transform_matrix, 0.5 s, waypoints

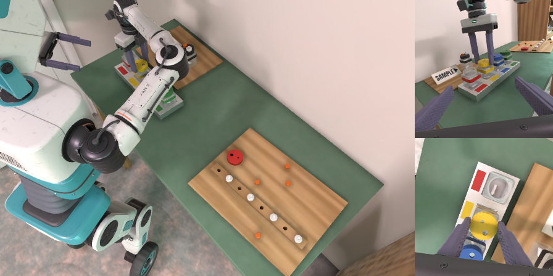R 515 -13 98, 0 0 -100, 98 -20 0, 56. L 444 202 119, 33 -92 -21, -94 -33 0, 128. Base. Camera -199 -640 996, 48 23 -84, 43 -90 0
right matrix: 0.204 0.979 0.002 0.515 0.979 -0.204 0.002 -0.013 0.003 0.002 -1.000 0.098; gripper: 0.056
left matrix: 0.069 -0.942 0.327 0.444 -0.197 -0.335 -0.922 0.202 0.978 0.000 -0.209 0.119; gripper: 0.128
base: 0.000 0.000 0.000

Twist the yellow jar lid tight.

right matrix: 0.200 0.980 0.002 0.514 0.980 -0.200 0.002 -0.013 0.003 0.002 -1.000 0.097; gripper: 0.071
left matrix: 0.070 -0.942 0.327 0.444 -0.197 -0.335 -0.922 0.202 0.978 0.000 -0.209 0.119
